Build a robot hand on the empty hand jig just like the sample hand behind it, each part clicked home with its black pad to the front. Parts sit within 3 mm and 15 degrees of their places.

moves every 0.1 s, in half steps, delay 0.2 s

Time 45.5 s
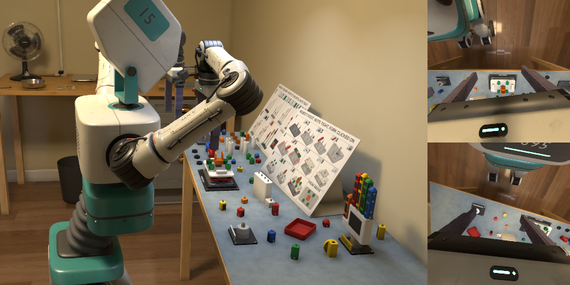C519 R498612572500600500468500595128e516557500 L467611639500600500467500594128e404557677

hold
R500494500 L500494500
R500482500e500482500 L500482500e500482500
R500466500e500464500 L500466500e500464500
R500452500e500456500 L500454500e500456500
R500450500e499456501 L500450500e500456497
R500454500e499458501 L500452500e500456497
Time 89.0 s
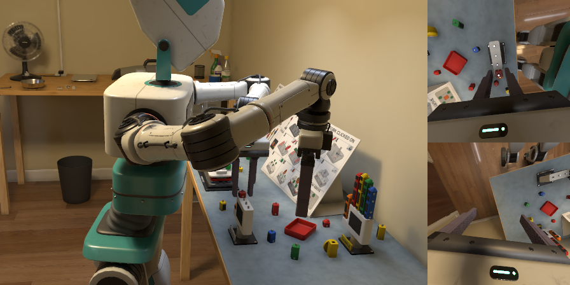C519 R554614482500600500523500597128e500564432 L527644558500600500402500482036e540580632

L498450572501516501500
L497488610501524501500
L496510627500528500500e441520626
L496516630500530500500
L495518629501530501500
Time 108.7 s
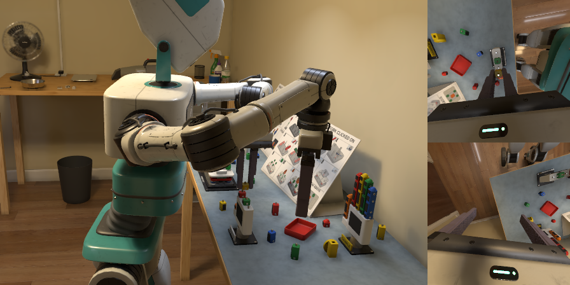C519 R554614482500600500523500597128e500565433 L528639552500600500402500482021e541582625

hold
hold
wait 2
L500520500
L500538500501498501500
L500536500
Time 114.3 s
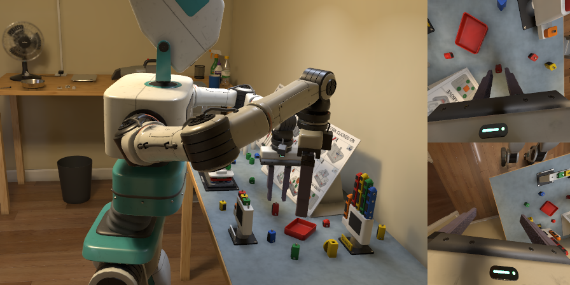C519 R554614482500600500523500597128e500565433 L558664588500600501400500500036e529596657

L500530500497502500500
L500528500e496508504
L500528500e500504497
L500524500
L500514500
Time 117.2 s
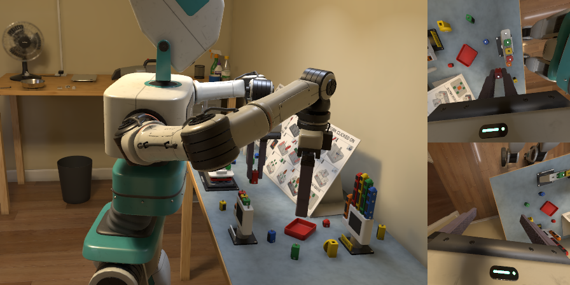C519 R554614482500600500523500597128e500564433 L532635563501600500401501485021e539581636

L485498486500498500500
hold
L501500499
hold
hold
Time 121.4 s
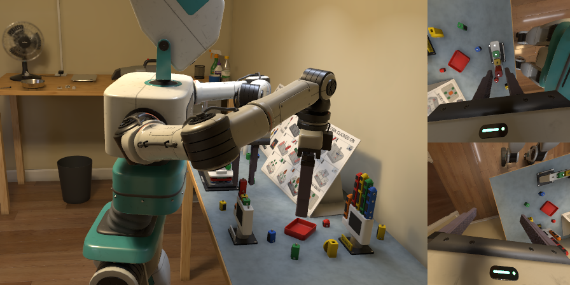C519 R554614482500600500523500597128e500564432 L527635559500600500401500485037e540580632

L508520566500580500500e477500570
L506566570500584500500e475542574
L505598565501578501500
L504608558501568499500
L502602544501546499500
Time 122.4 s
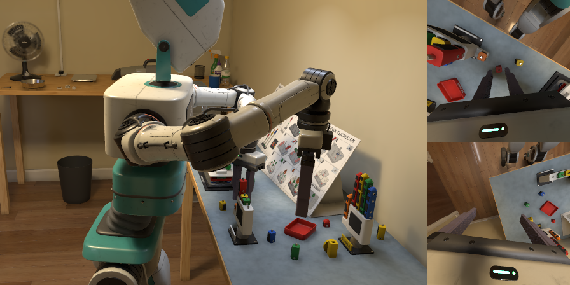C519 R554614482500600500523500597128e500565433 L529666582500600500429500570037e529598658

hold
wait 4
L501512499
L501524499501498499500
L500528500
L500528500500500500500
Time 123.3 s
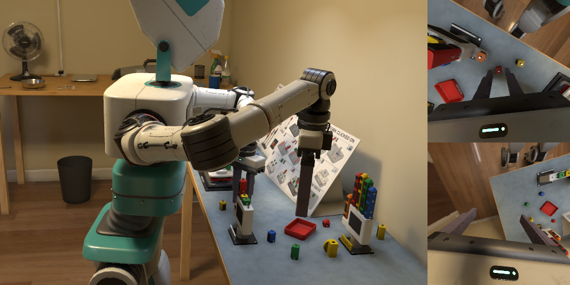C519 R554614482500600500523500597128e500565433 L529669582500600500429500570037e529599657

L500528500
L500524500
L500514500
hold
hold
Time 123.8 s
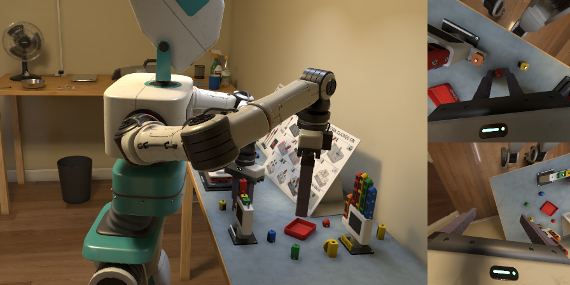C519 R554614482500600500523500597128e500565433 L529676582500600500428500570037e528603657

L500500500500500500464
hold
hold
hold
hold
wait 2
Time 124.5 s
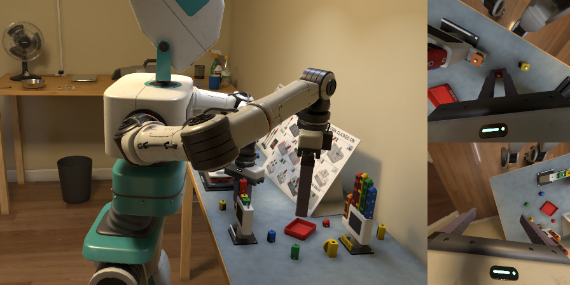C519 R554614482500600500523500597128e500565433 L529676582500600500428500570021e528603657

hold
L500476500
L500448500
L500422497500504500500
L499406496500512500500e510446496
L498402486500542500500e515440487
L499404474501572501500
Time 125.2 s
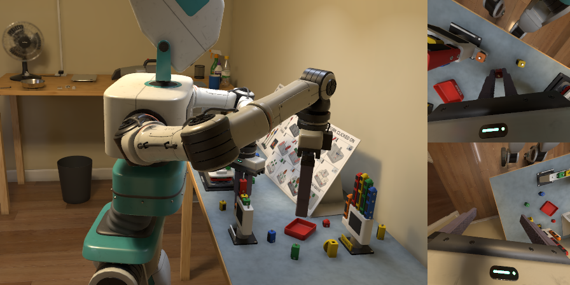C519 R554614482500600500523500597128e500564433 L529663582500600500430500571021e529594657

L497412467501588501500
L497420467501594501500
L497426467500596500500
L496434466500594500500e513454461
L496454466500594500500e510458467
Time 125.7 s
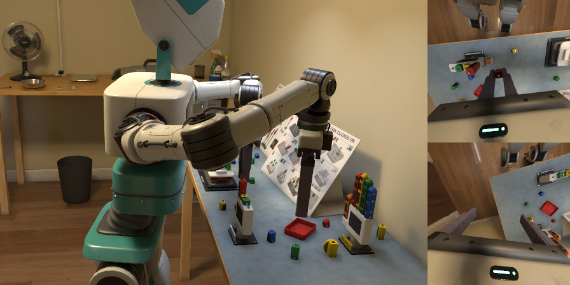C519 R554614482500600500523500597128e500564432 L528639575500600500496500600021e535582647

L497472467500596500500e510478464
L497484467500596500500e512490465
L497492467500594500500e507480469
L497494467500584500500e507484472
L499494469499572499500e509500471
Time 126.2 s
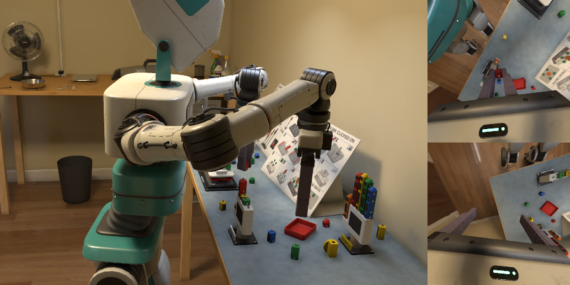C519 R554614482500600500523500597128e500564433 L527629565500600500576500565021e537574638

L499494474499552499500e507502472
L498496480500534500500
L499498487500518500500
hold
L500500500
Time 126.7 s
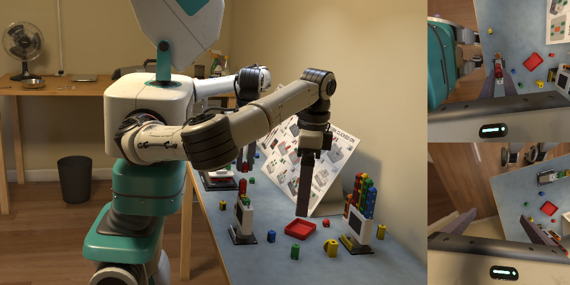C519 R554614482500600500523500597128e500564433 L527627558500600500598500519021e539574631

hold
hold
hold
hold
L500512500
L497522500500500503500
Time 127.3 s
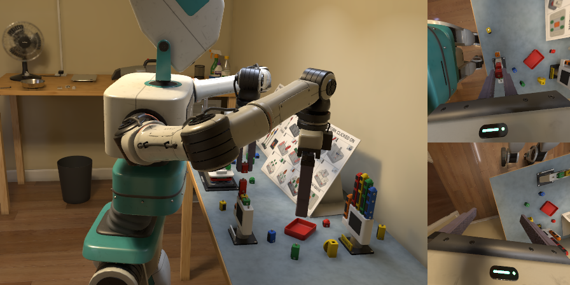C519 R554614482500600500523500597128e500564433 L527627558501600500598500518021e539574631

L499524501
L501520501500500500500
L500518500
L499516499
hold
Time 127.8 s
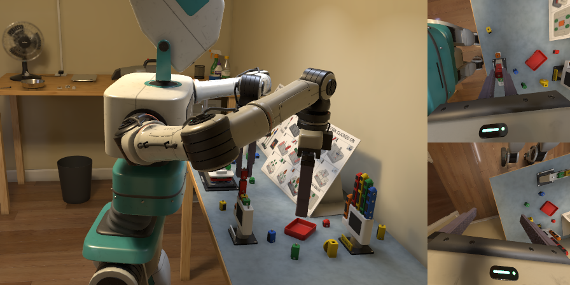C519 R554614482500600500523500597128e500564433 L526633558499600500598501518021e540577632

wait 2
L500512500
L500516500
L500518500
hold
L500518500
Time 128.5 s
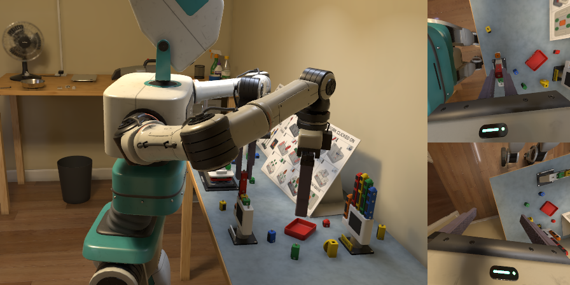C519 R554614482500600500523500597128e500564433 L527634558500600500598500518021e540578631

hold
hold
L500508500
L500498500
L500496500
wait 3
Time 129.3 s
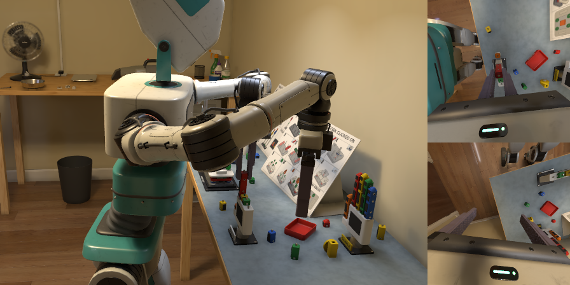C519 R554614482500600500523500597128e500564433 L527634558500600500598500518021e540578632

hold
L499498499500500500515
L499500499
hold
hold
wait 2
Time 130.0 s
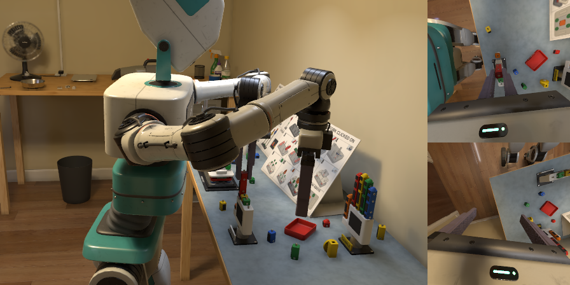C519 R554614482500600500523500597128e500564433 L527634558500600500598500518036e540578631

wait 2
L500476503
L500450506500496500500
L500438521500480500500
L501442543500458500500
L501472569500432500500e472474571
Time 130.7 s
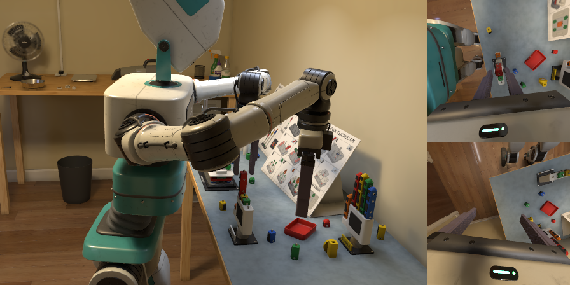C519 R554614481500600500523500597128e500564433 L526627559500600500598500521036e539573633

L500506589500412500500e461490597
L500522599501404501500
L499524600501402501500
L500524599501402501500
L500526599501402501500
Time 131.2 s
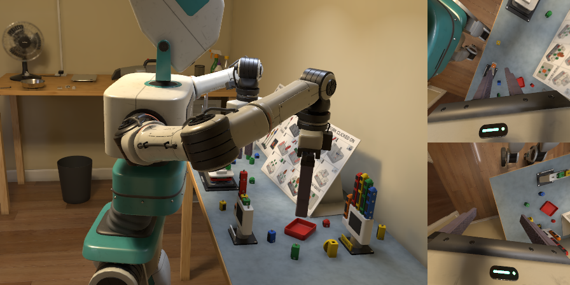C519 R554614482500600500523500597128e500565433 L527624581500600499558500581036e527572658

L500526599501402501500e416516589
L500524599501402501500
L500522599501402501500
L499524600503404500500
L499526600503404500500
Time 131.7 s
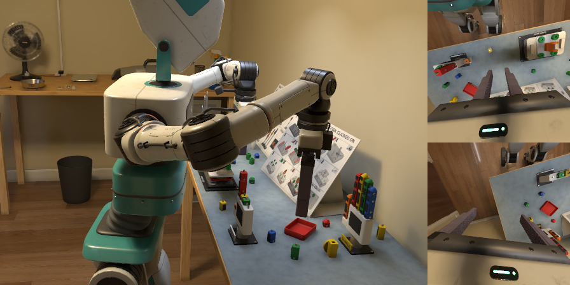C519 R554614482500600500523500597128e500564432 L527631608500600499468501595036e504578682

L500524599501402499500
L500524599501402499500
L500524599501402501500
L500524599501404501500
L502524601501404499500
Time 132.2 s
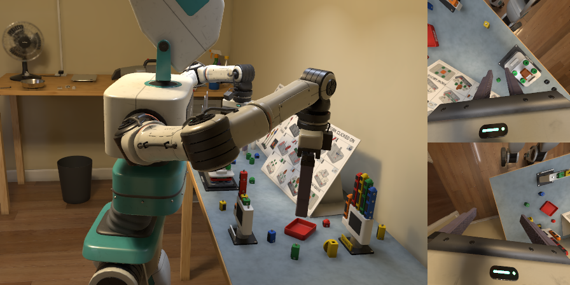C519 R554614482500600500523500597128e500564433 L527638636500600499405501531036e476585692

L502524601501402499500
Re500500500 L500524599503402500500e445512499
L500524599503404500500
L502524598501404499500
L502524601500402500500
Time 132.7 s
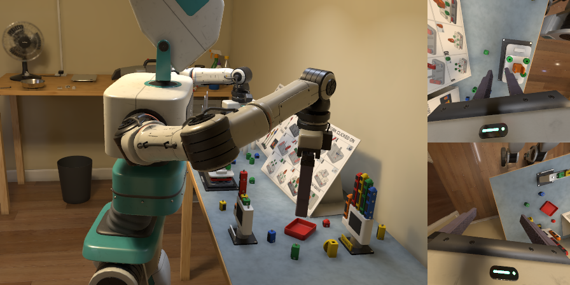C519 R554614482500600500523500597128e500564433 L528645663500600500419500442036e458588693

L500526605503406500500
L501534609503428500500e486504496
L502544606501454499500e496504498
L500562575501478499500e501502499
L499576538e503498500
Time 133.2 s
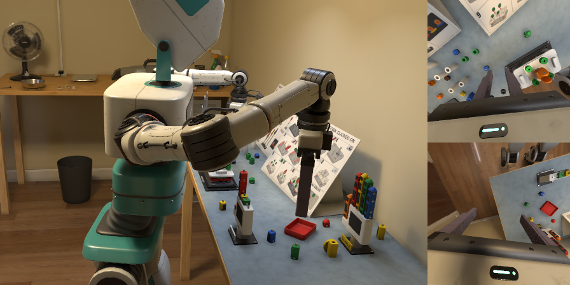C519 R554614481500600500523500597128e500565433 L528653692500600500485500401036e453589692

L501566513e506500500
L501544501
L501522499
hold
hold
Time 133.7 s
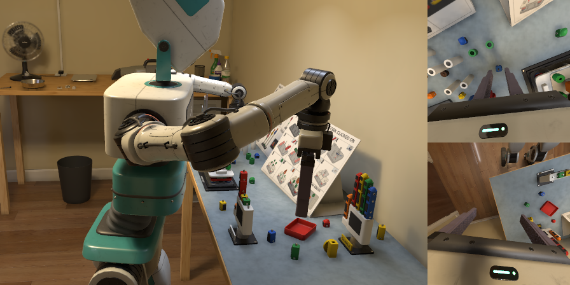C519 R554614482500600500523500597128e500565433 L528668700500600500491500400036e454588692

hold
hold
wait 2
L501510499
L501522499
L501526499
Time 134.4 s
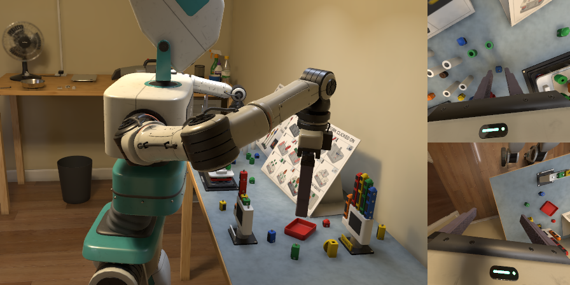C519 R554614482500600500523500597128e500565433 L528669700500600501491501400036e454588693

L500524500
L500524500
L500522500
L500514500
hold
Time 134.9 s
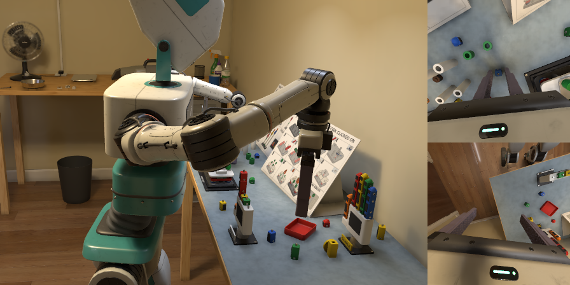C519 R554614482500600500523500597128e500565433 L528676700500600500491500400036e456588693

hold
L500500500499500501464
hold
L500500500
hold
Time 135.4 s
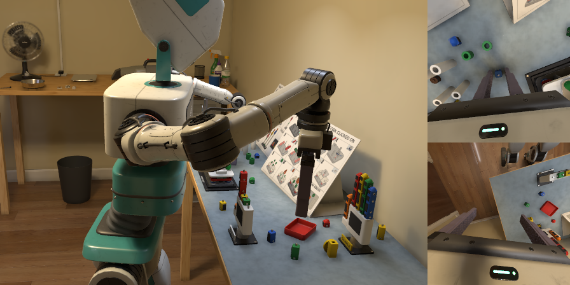C519 R554614482500600500523500597128e500565433 L528677700499600500491500400036e457588693

hold
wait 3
L500474500
L500444500
L499414499
L500398494500500500500e489506497
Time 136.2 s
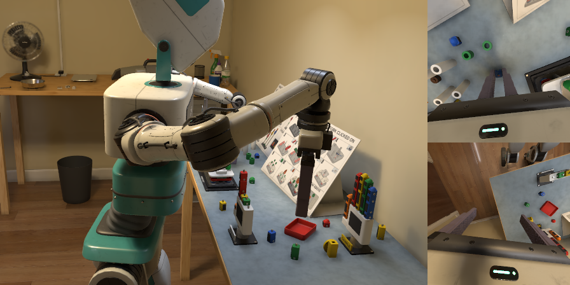C519 R554614482500600500523500597128e500565433 L528673700500600500491500400021e455588693

L500394470500506500500e494508500
L500402441499514501500
L502430407500524503500
L504460378500532503500
L504474367499534501500
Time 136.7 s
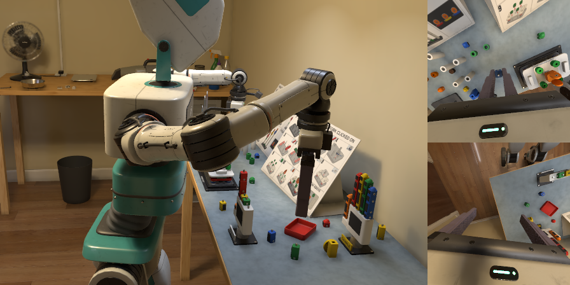C519 R554614482500600500523500597128e500565433 L528647691501600500484500401021e454589692

L503476366497534500500
L501476364497534500500
L503476363499534501500
L503474363499534501500
L503474363497534503500e610476484
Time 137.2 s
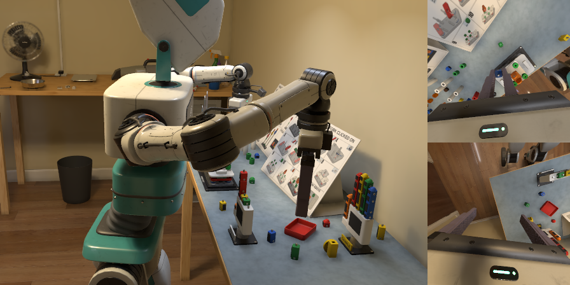C519 R554614482500600500523500597128e500565433 L529639655501600501454501411021e468586693

L501476364497534503500e619466471
L501476364499534501500e627466458
L504474364497534500500e628466442
L503474363497534500500e626460424
L501476364499534501500e621458404
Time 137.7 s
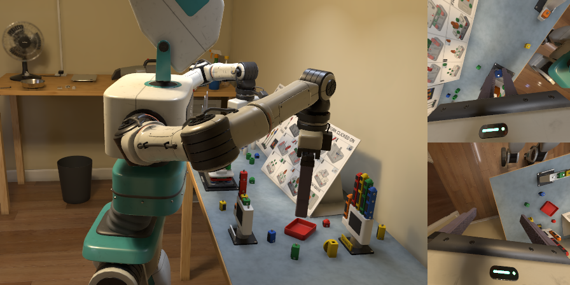C519 R554614482500600500523500597128e500564433 L529632619500600501428501430021e502578683

L503474363499534501500e610460392
L503474363497534500500e594464383
L502476361497534500500e579466375
L502478361497534500500e565472369
L503486363497534500500e551482371
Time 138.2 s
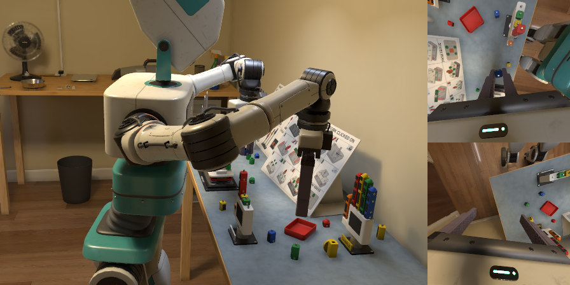C519 R554614482500600500523500597128e500564433 L530625583500600501410501457021e530567652

L501510367497530500500e538494375
L502536377497522500500
L501560402497512500500
L502574431
L501564456
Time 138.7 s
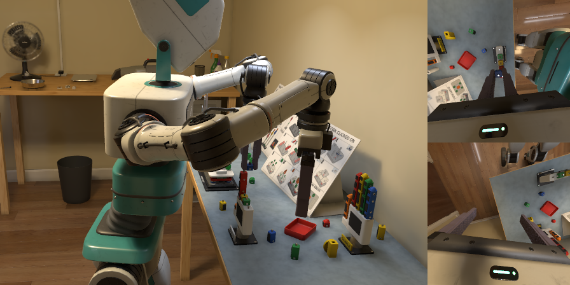C519 R554614481500600500523500597128e500564433 L530627548499600501402500481021e539567620

L500544473
L501524486
hold
hold
hold
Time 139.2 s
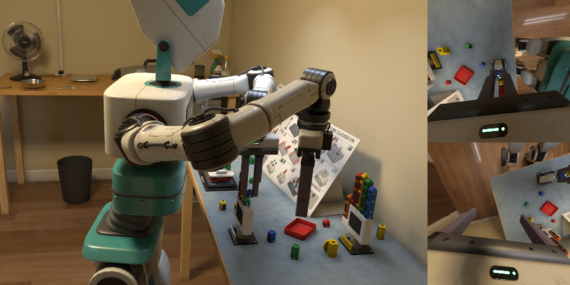C519 R554614482500600500523500597128e500564433 L530639540500600500402500482021e540572614

hold
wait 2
L500520500
L500538500500502500500
L499536499
L500524500
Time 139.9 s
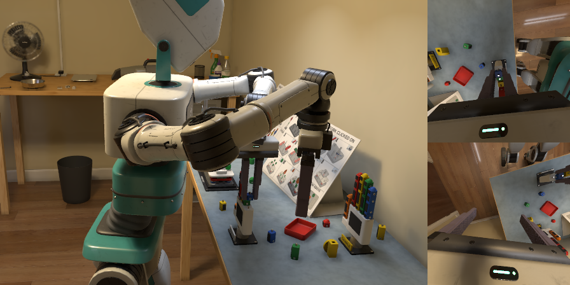C519 R554614482500600500523500597128e500564433 L530643540500600500402500482021e541574614

L500518500
L500516500
hold
hold
L500510500
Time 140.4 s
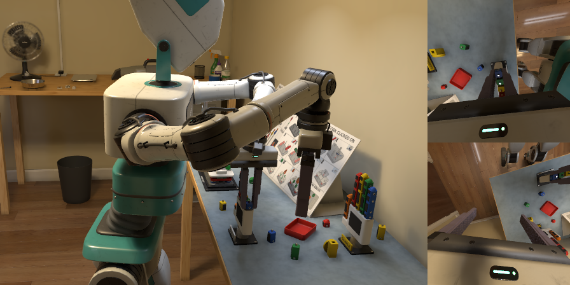C519 R554614482500600500523500597128e500564433 L530648540500600500402500483021e541577614

L500516500
L500518500
L500518500
hold
L500518500
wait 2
L500508500
L500498500
L500496500
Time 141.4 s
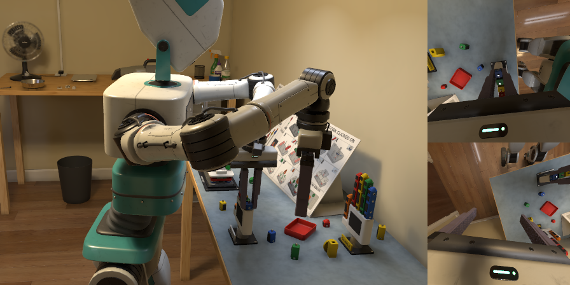C519 R554614482500600500523500597128e500565433 L530648540500600500402500482021e541577614

hold
hold
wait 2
L500498500500500500515
L500500500
hold
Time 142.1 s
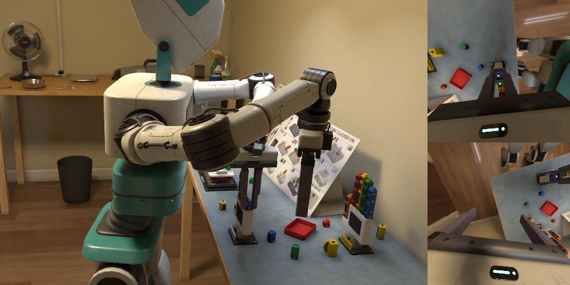C519 R554614482500600500523500597128e500564433 L530648540500600500402500482021e541577614

hold
hold
hold
hold
L500478500
L503452500500498500500
